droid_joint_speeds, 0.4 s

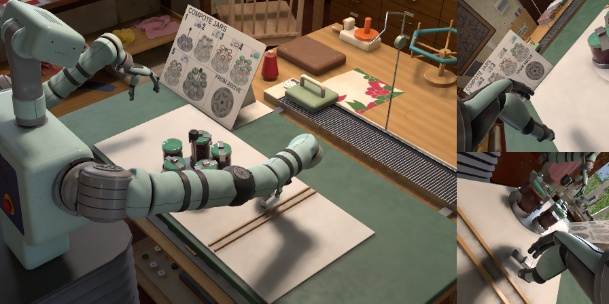R joints 71 28 -55 32 134 -93 -64, 594 -148 52, 0 0 -100, -16 99 0, 33, tips 13 16 105, 18 62 106, 3 62 105. L joints 28 47 2 111 79 -109 53, 508 340 175, 0 0 -100, -100 8 0, 72, tips 13 3 104, 18 -82 105, 4 -81 105. Torso joints 260. Base. Camera -345 -1130 1195, 50 63 -60, 77 -63 -1

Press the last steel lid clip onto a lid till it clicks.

[0.01, -0.02, 0.01, -0.05, 0.00, -0.01, -0.02, 0.74, 0.000, 0.018, 0.000, -0.002, -0.016, 0.000, 0.000, -0.013, 0.000, 0.00, 0.00, 0.00, 0.00, 0.00, 0.00, 0.00, 0.10, 0.000, 0.000, 0.000, 0.000, 0.000, 0.000, 0.000, 0.000, 0.000, 0.000, 0.000, 0.000, 0.000]
